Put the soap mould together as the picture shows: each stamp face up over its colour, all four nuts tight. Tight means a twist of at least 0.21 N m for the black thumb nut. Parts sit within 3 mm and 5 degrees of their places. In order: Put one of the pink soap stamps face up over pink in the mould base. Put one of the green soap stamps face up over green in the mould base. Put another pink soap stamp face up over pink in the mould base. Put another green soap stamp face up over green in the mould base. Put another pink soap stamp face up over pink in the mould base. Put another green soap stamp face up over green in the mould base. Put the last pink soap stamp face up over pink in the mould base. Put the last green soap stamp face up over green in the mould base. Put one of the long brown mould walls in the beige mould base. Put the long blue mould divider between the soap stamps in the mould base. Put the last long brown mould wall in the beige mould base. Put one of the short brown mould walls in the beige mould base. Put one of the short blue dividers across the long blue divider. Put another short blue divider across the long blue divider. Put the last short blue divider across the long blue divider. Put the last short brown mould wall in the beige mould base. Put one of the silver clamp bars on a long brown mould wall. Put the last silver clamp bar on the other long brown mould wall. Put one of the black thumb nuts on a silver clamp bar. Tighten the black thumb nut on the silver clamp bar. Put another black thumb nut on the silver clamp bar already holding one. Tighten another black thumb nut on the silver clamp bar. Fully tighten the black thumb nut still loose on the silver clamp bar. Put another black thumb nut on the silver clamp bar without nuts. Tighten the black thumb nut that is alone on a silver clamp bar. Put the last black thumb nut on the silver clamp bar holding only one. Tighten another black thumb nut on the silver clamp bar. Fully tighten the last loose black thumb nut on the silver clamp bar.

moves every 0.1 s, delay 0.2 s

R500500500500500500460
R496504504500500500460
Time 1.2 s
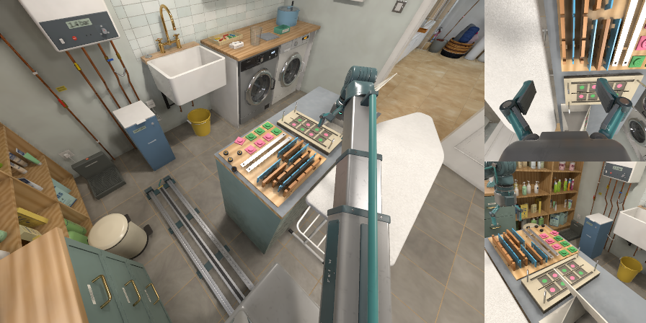C552 R591623387500600500432500573096e584573364

R491510509500499500460
R483520517500498500460
R477531523500496500500
R472539527500496500500
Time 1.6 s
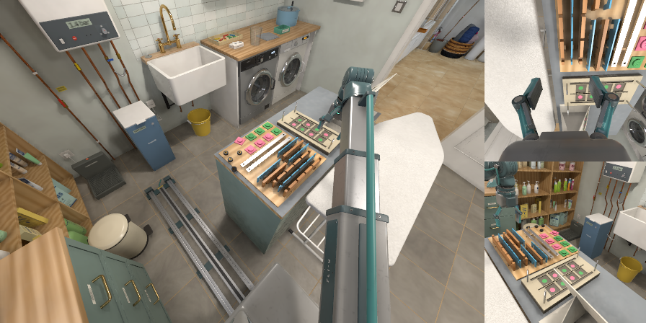C552 R589625389500600500431500573071e583575365

R471545528500496500500
R470547528500496500500
R471548528500496500500
R473546526501496500500
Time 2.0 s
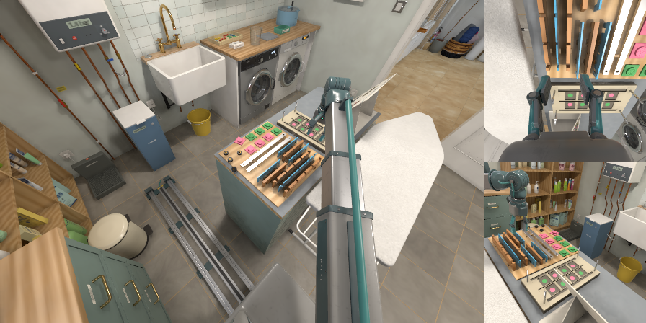C552 R581637397500600500428500570050e576585373

R477543522501497500500
R482537517501497500500
R488530511
R493520507500499501500
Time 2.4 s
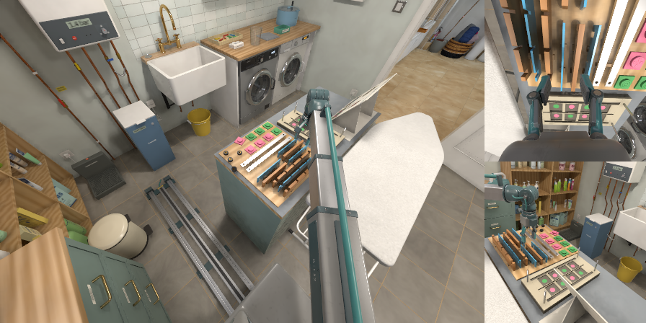C552 R571655406500600500425500566050e567599381

hold
R499503501
hold
hold
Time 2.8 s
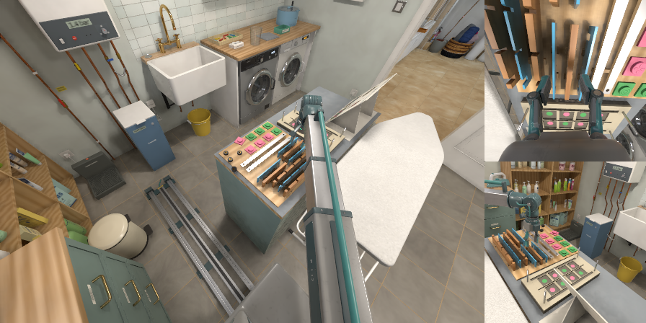C552 R568661409500600500424500565050e565606384

B500501500
B500509500
B500523500
B500539499
B500551499
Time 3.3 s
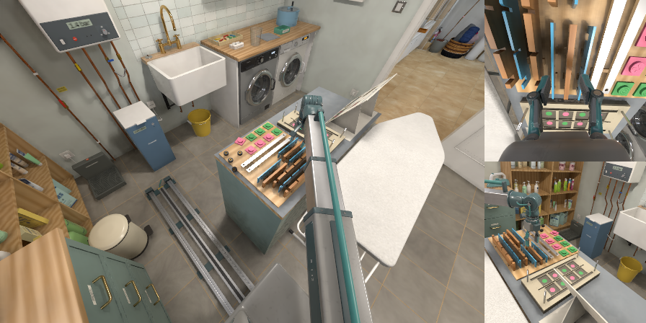C552 R567661410499600500424499565050e565606385

B500559499
B500562499
B500561498
B500555499
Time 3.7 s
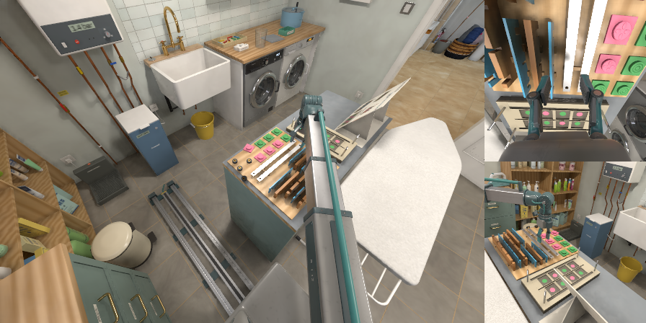C552 R571662412500600500425500566050e568607387

B500544499
B500530500
B500514500
hold
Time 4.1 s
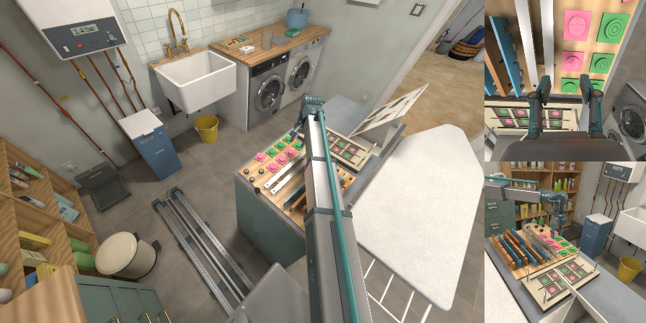C553 R569667407500600500424500565050e567611381

hold
hold
hold
hold
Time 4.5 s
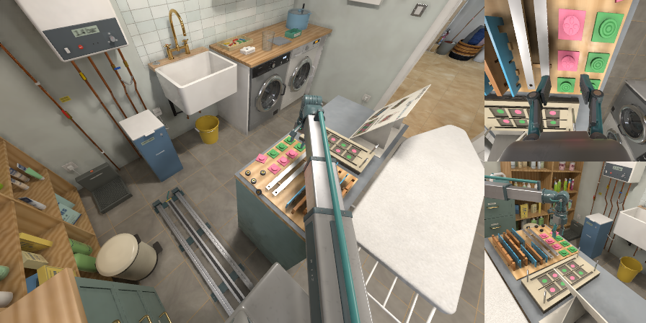C552 R576659411500600500425500566050e572604386

hold
R499508500
R499516500
R498525500
R498528500
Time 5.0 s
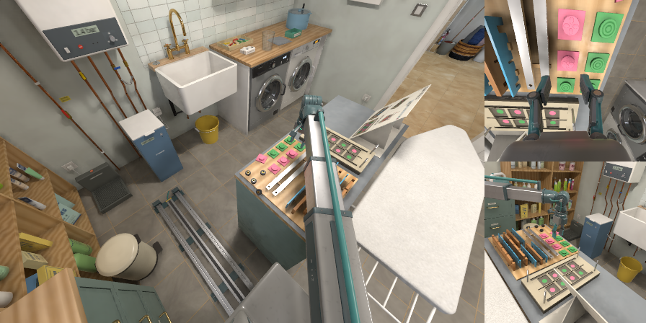C552 R576659411500600500425500566050e573604386

R498526500
R499521500
R499513500
hold
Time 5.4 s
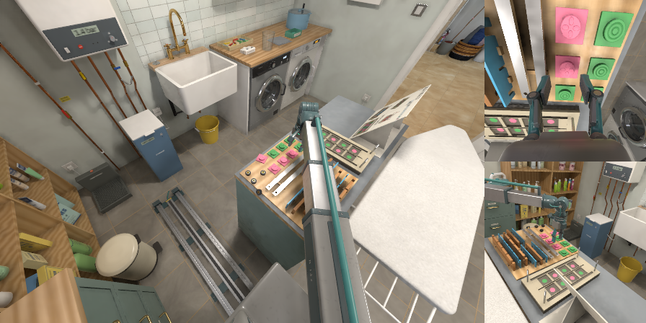C552 R575668411500600500425500566050e572612386

hold
hold
R499502502500499500500
R499505503
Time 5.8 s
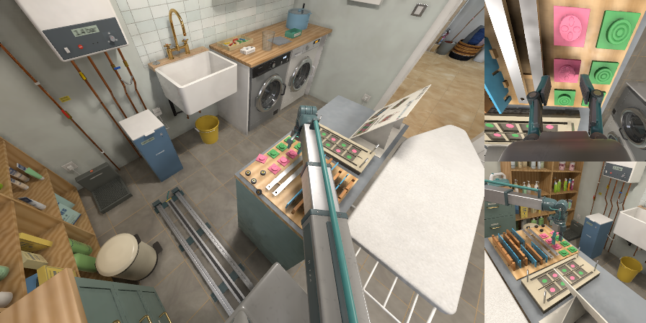C552 R575672411500600500425500566050e572615386

R499510503
R499513501
R500514500
R500514500
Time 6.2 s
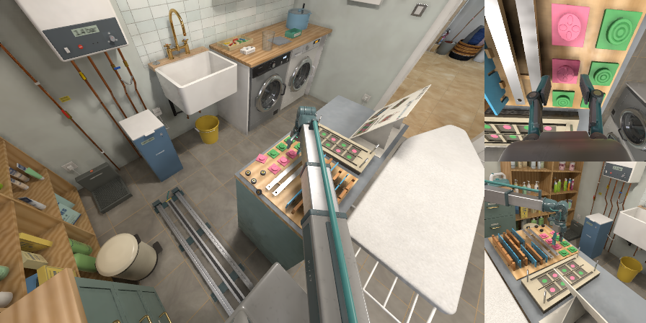C552 R575674411500600500424500565050e571616387

R500512500
R500509500
R500505500
hold
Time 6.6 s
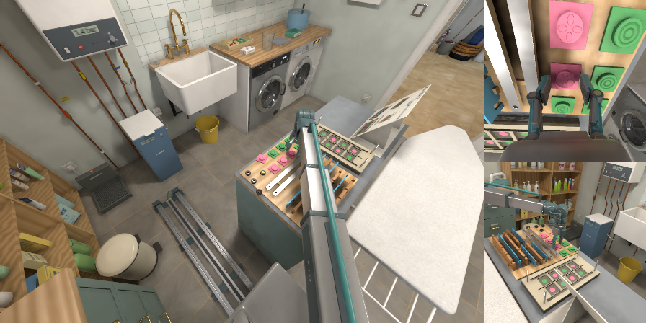C552 R574678411500600500424500565050e571621387

R500501500
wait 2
R500500500500500500460
R500500500500500500460
R500500500500500500460
hold
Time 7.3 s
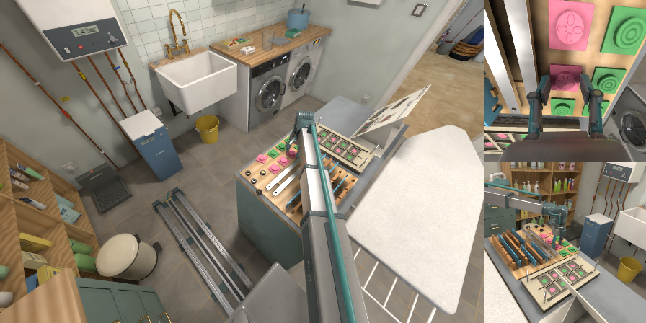C552 R574679411500600500424500565050e571622387

R500500500500500500460
R500500500500500500467
hold
hold
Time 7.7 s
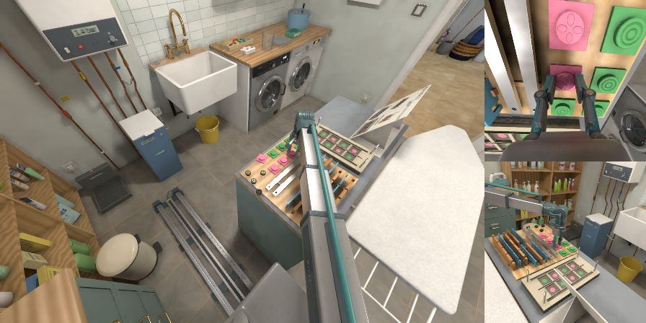C552 R574679411500600500424500565033e571622387

R500499500
R500498500
R500495500
R500491500
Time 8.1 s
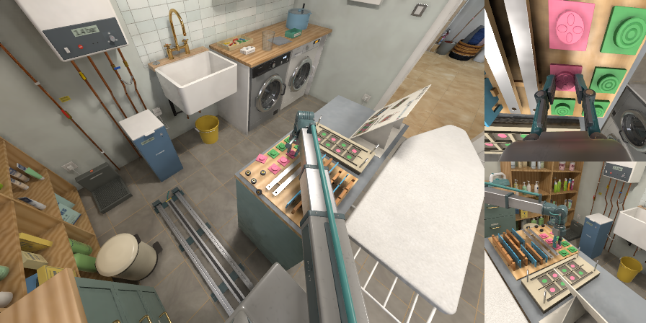C552 R574679411500600500424500565032e571622387

R500484500
R500477500
R500477500
R500485500
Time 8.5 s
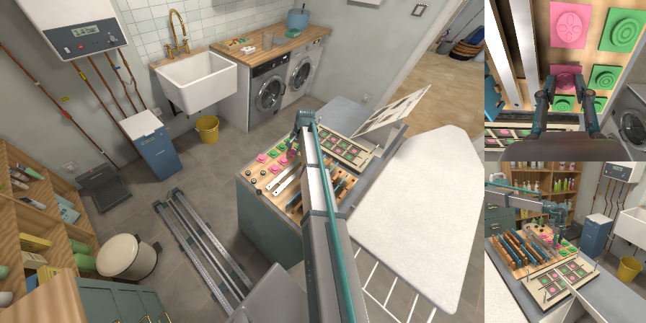C552 R574676411500600500424500565032e571619387

hold
R500498500
hold
hold
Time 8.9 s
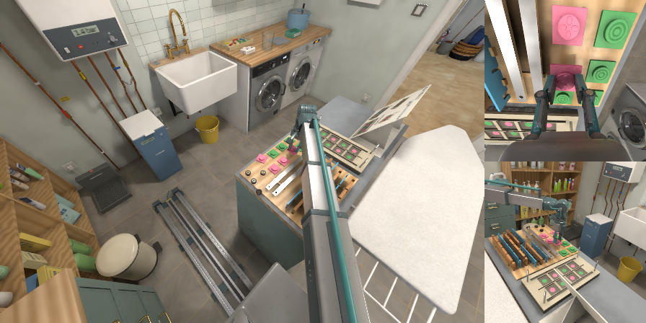C552 R574671411500600500424500565032e571614387

hold
R508495505
R519489511501500500500
R534485521502500500500
R545486528503499500500
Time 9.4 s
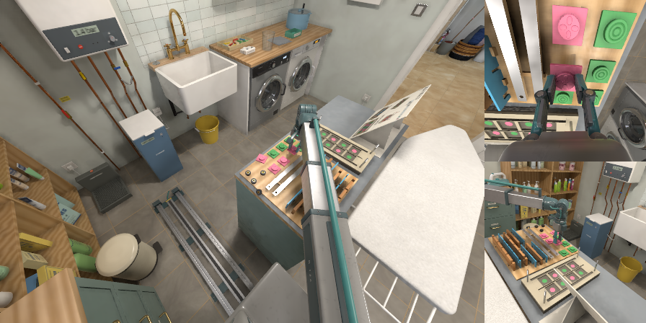C552 R574670411500600500424500565032e572614387

R553489533503499500500
R556491535503499500500
R558494536503500500500
R557497536503500500500
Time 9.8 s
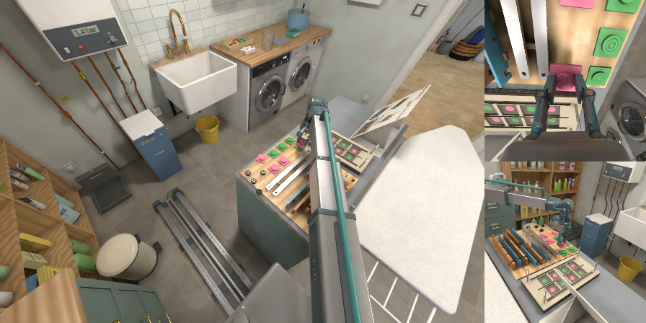C552 R588665420499600503424498564032e584610394

R553503533503500500500
R547507529503500500500
R535512522
R524515515502500499500
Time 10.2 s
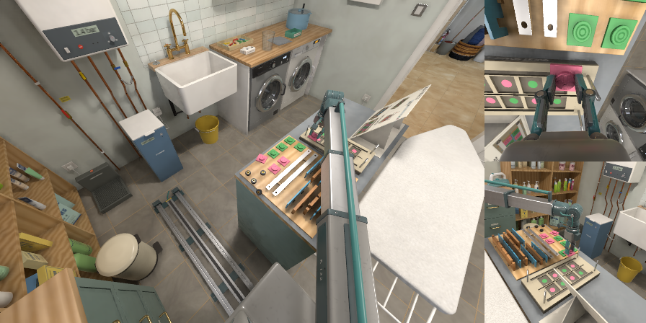C552 R608664432499600506423495564032e602608405

R512512507
R505507502
hold
R500500500
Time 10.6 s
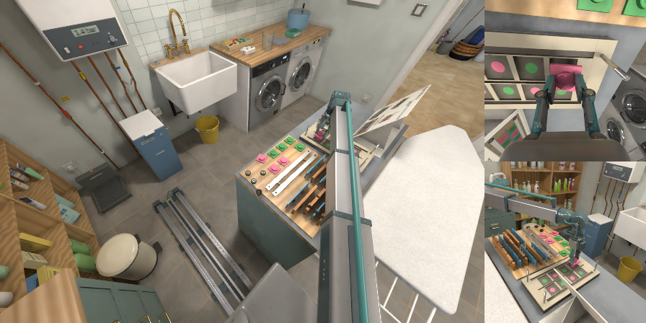C552 R618668438499600508423494564032e611612410

hold
R500501500
R500507500
R499514500500499500500
R499515501
R499511500
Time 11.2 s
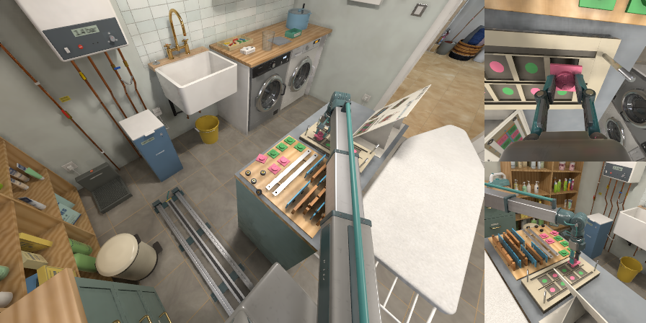C552 R618670438500600508423494564032e611613410

R500505498
R500503496
R500502496499500500500
R500503497497500501500
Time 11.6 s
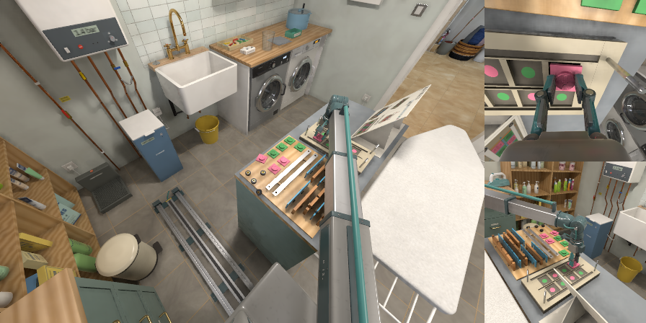C552 R618674438500600508423494563032e611617410

R500504499495500501500
R500505500494500501500
R499505501494500500500
R499505501495500500500
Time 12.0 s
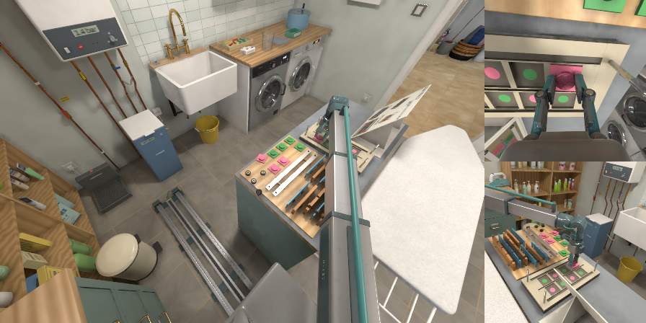C552 R618675438499600506423495564032e611618410

R499503501496500500500
hold
hold
hold
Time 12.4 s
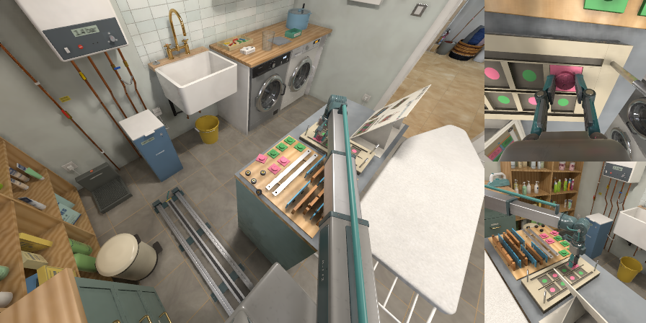C552 R618676438499600500423499564032e611619414

R500502500500500500518
hold
hold
hold
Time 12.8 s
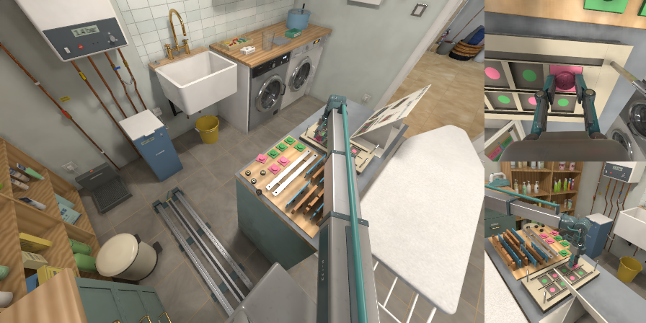C552 R618676438499600499423500564034e611619415

hold
hold
R500494500
R500483500
R498468500
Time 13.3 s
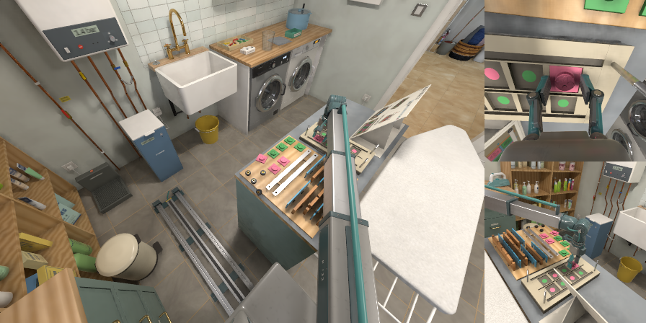C552 R618676438499600499423500564050e611619415

R496455498
R489448495500499500500
R479448490
R466461484500498500500
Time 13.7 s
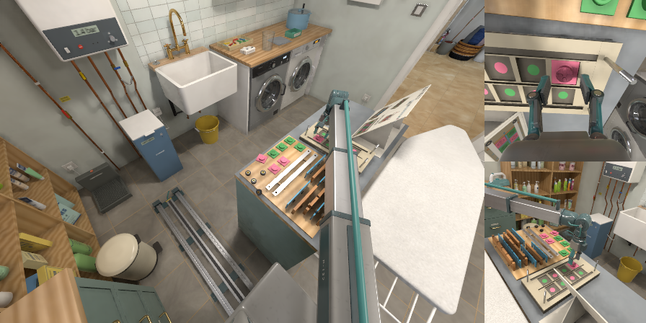C552 R618668438499600499423500564050e611611414

R455482479
R451504476500498500500
R451523477
R457534480500498500500
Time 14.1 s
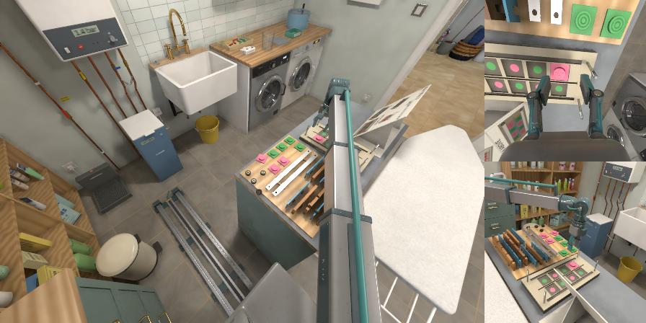C552 R610654434499600500422500563050e602599410

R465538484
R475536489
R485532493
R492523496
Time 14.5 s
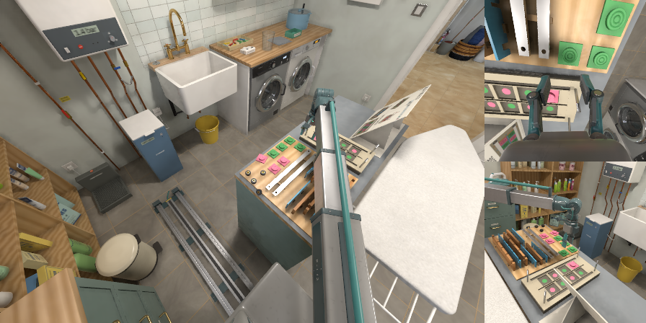C552 R592663426500600500421500561050e588607402

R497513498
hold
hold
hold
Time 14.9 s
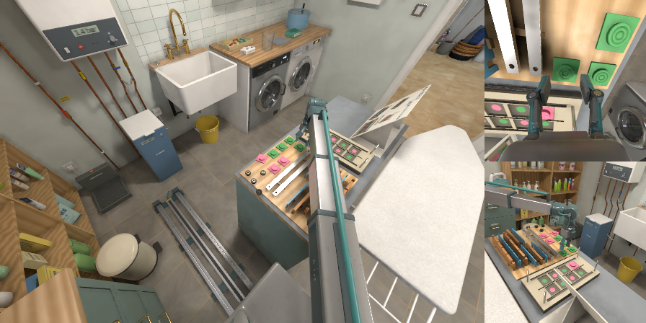C552 R588671424500600500421500561050e584615400

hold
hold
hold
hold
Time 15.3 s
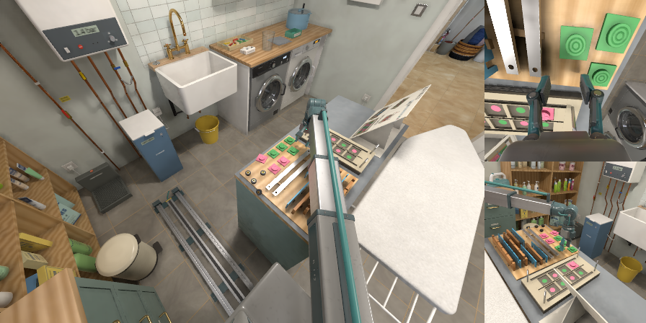C552 R588672424499600500421500561050e584615400

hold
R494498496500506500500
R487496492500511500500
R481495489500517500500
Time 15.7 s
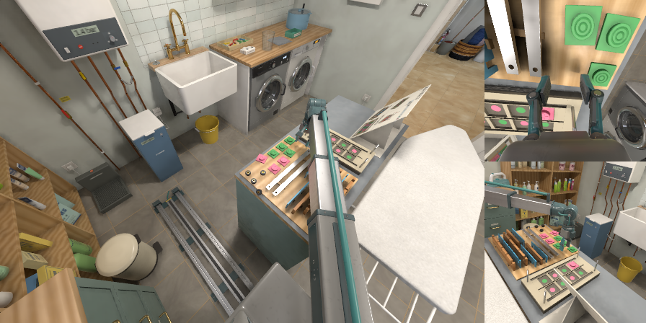C552 R588672424499600500421500561050e584615400

R479497488500518500500
R481501488500518500500
R483504490500515500500
R490504493500510500500
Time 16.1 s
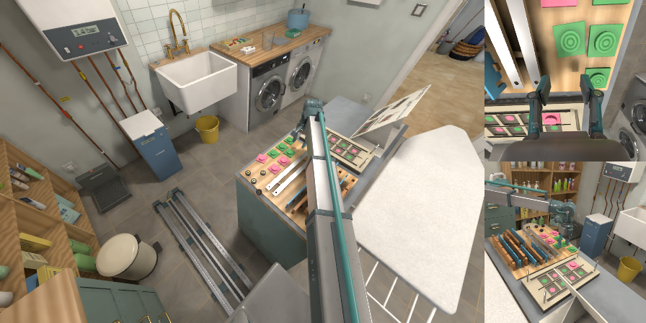C552 R582671421499600500434500575050e579614397

R495503497500505500500
hold
hold
hold
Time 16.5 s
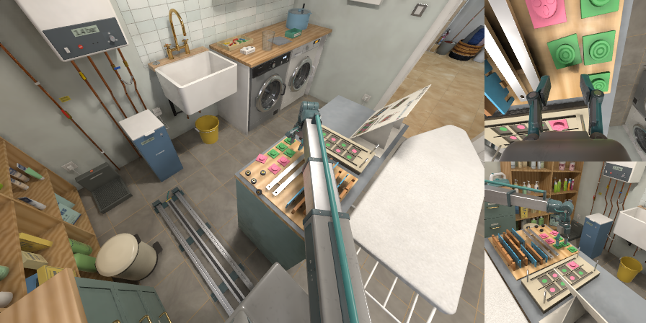C552 R579672418499600500443500582050e575615394

R492498495500498500500
R483496490500496500500
R478498486500494500500
R479501487500494500500
R487503492
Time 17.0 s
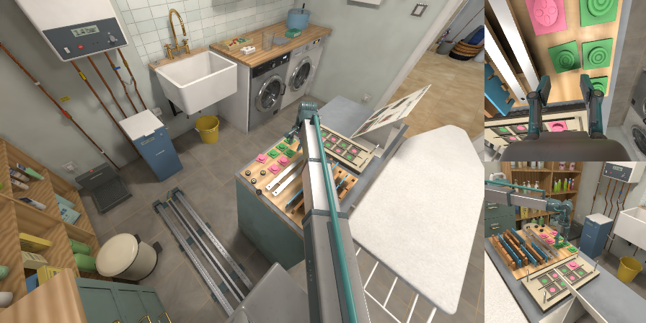C552 R575671416499600500441500581050e573615392

hold
hold
hold
R500508500
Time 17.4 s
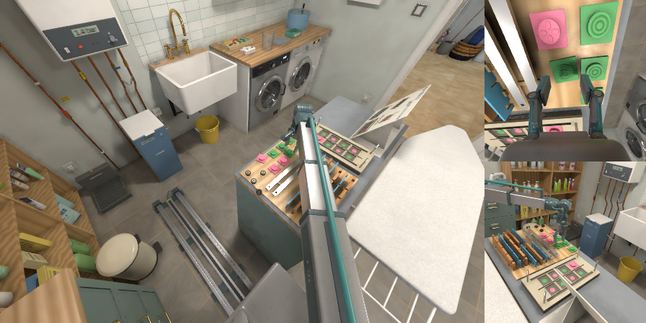C552 R571672414500600500437500578050e569615389

R501515499
R501519499
R501517500
R500513500
R500509500
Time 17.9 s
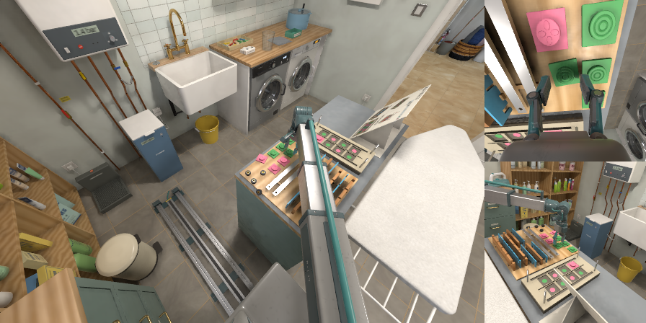C552 R571675414499600500437500578050e569618389

R500505500
hold
hold
hold
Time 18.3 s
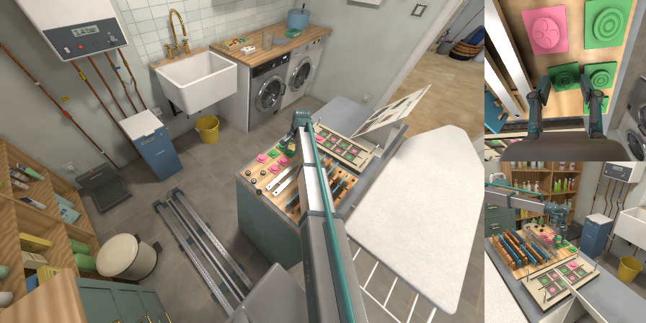C552 R571679413499600500437500578050e569622389

R500500500500500499460
R500500500500500499460
R499500500500500500460
R500500500500500500460
R500500500500500500467
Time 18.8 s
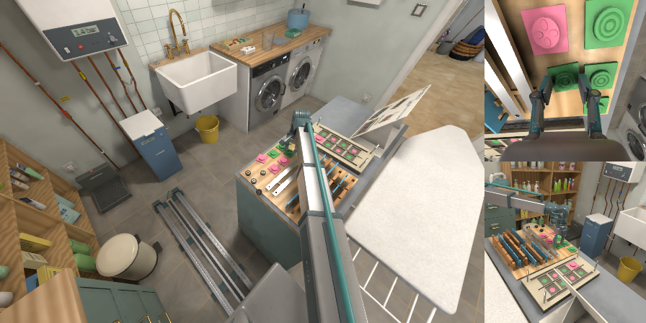C552 R571679414500600500437500578039e568622389

hold
hold
R500498500
R500495500
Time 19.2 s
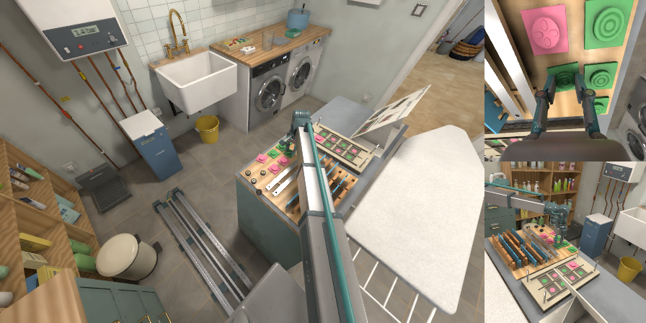C552 R571679414500600500437500578032e568622389

R500490500
R500484500
R500477500
R500477500
